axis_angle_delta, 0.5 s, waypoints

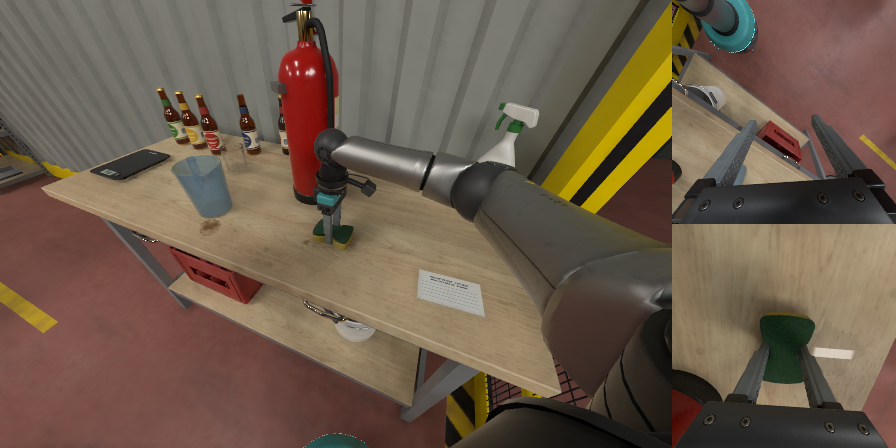R 480 -182 19, 0 0 -100, -71 71 0, 40. L 419 350 240, 0 0 -100, 0 100 0, 80. Camera 87 -31 424, 69 -28 -66, -38 -93 0

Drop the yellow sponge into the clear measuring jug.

right position: 0.3 0.1 -0.2; rotation: -0.85 -0.33 -0.41 0.2; gripper: 3.8
left position: 0.0 0.0 0.0
